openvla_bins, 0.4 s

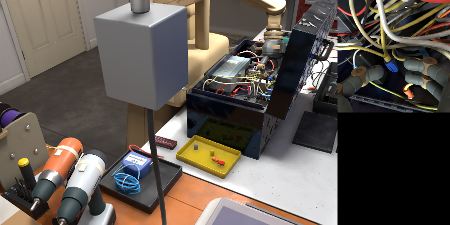R 332 -108 1071, -4 99 11, 81 -4 59, 22, tips 0 -18 108, 10 18 109, -10 19 109. Camera 647, -5 -84 -54

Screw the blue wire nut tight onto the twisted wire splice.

128 124 127 132 130 123 66 128 128 128 128 128 128 128 128 128
